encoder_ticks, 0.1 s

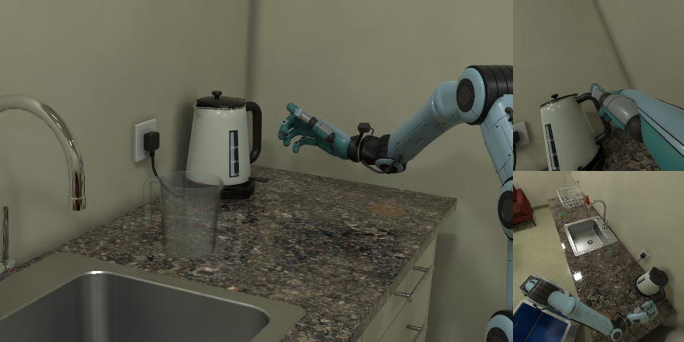R joints 94 7 33 85 115 60 -77, 425 -740 113, 92 -18 -34, 0 -89 46, 0, tips 76 114 95, 28 95 125, 6 100 133, -16 93 126, -38 82 109. Camera 1189 1053 593, -35 -90 -27, -94 35 5
3119,2129,2422,3013,3356,2725,1172,0,76,114,95,28,95,125,6,100,133,-16,93,126,-38,82,109

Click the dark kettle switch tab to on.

3119,2092,2429,3027,3264,2714,1061,0,76,114,95,28,96,125,6,100,133,-16,93,126,-38,82,109
